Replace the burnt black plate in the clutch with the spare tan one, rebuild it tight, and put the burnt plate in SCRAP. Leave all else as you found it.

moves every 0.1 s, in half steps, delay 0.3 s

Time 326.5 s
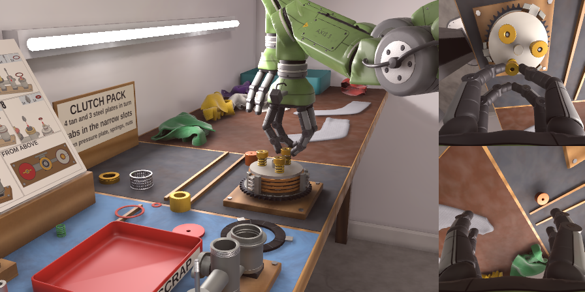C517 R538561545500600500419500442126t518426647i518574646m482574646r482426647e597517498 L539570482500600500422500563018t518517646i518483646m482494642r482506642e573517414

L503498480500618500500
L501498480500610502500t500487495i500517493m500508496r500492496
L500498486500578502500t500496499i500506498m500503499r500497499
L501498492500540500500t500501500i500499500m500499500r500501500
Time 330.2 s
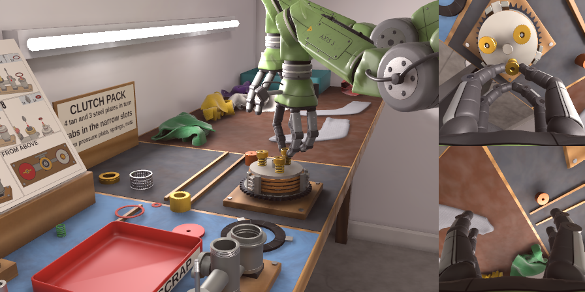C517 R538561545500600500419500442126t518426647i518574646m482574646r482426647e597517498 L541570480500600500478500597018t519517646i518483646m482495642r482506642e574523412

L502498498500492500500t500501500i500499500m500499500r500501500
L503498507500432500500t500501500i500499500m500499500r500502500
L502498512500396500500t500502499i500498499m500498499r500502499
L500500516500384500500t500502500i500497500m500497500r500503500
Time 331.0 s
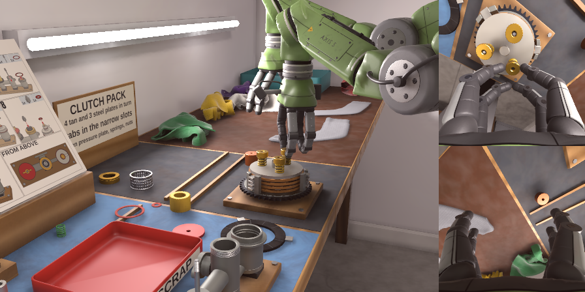C517 R539561545500600500419500442126t518426647i518574646m482574646r482426647e597517498 L541570479500600500479500598025t518521646i518480646m482492643r482509642e574523412

L485500506500382500500m500493503r500507503
L484498502500382502500i500499501
L484498498500382502500t500496501i500504501m500503501r500497501
L485498494500384500500t500496500
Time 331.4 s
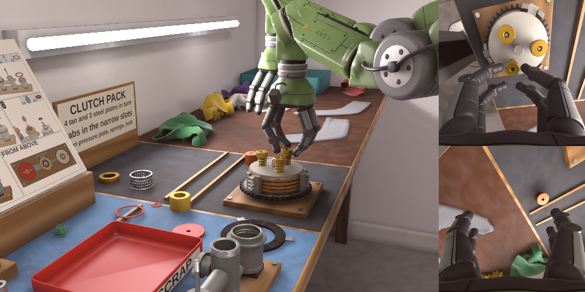C517 R538561545500600500419500442126t518426647i518574646m482574646r482426647e597517498 L538570482501600500412501548027t518522646i518479646m482483645r482517645e573518414

L489500494502408500500t500495500i500505500m500505500r500495500
L493498495502446500500t500498499i500503499m500502499r500498499
L499498496500478500500t500492497i500512496m500510496r500490496
Lt500486494i500520491m500517492r500483492
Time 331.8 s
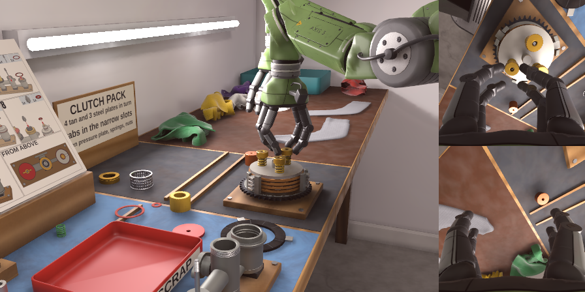C517 R538561545500600500419500442126t518426647i518574646m482574646r482426647e597517498 L535570483501600499406500467023t518519647i518481647m482483647r482518647e572514415

Lt500484493i500524489m500520491r500481491
Lm500513494r500487494
Lt500484494i500523490
L506498501500530500500
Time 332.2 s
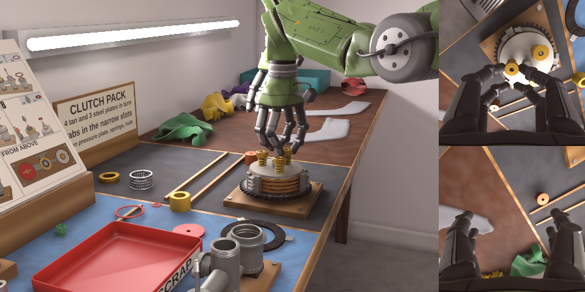C517 R538561545500600500419500442126t518426647i518574646m482574646r482426647e597517498 L534570482501600500417500444019t518517646i518482647m482493643r482508643e571513415

L512498504500574500500
L518498503500606500500
L520498499500616500500
L521498495500618500500
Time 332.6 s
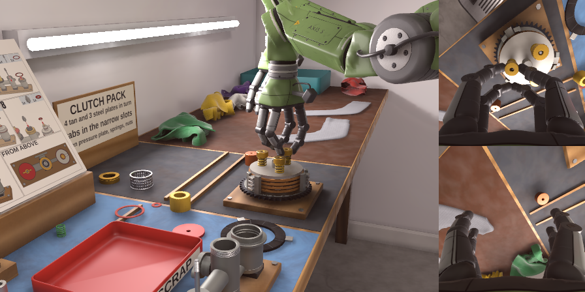C517 R538561545500600500419500442126t518426647i518574646m482574646r482426647e597517498 L534570482501600500413500451018t518516646i518483646m482495642r482506642e571513415

L519498493500618500500
L518498488500618500500
L514498484500618500500
L513498482500618498500
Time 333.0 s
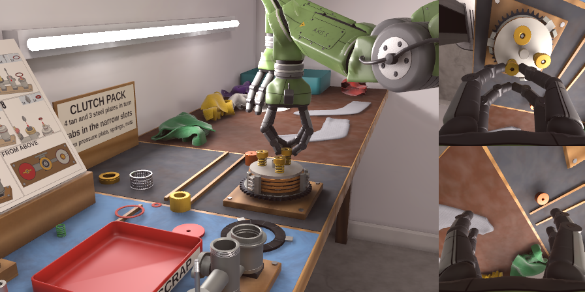C517 R538561545500600500419500442126t518426647i518574646m482574646r482426647e597517498 L537570483500600499404500527018t519517646i518483646m482495642r482506642e573517415

L509498481500618500500
L505498479500618500500
L501498478500618500500i500521491r500489495
L500498484500592500500t500492497i500510496m500505498r500495498
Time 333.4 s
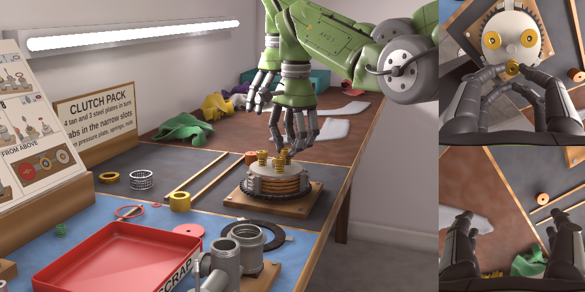C517 R538561545500600500419500442126t518426647i518574646m482574646r482426647e598517498 L540570480500600500457500590018t519517647i518483646m482495642r482506642e574521412

L499498490500552500500t500500499i500499500m500500501r500499500
L502498498498492500500t500501500m500499500r500501500
L503498507498432500500t500502500i500499500m500499500r500502500
L502498512500394500500t500502500i500498500m500498499r500502500
